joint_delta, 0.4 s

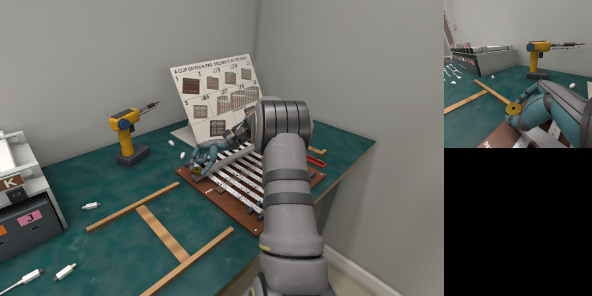R joints 44 44 -1 77 56 90 -66, 463 -165 39, -22 72 -66, 94 34 6, 13, tips 12 22 104, 12 58 105, 5 38 53. Torso joints 379. Base. Camera 21 172 450, 61 -60 -52, -69 -72 2

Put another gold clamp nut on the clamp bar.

R500498500505500499498512t500489500i500511500m500499503
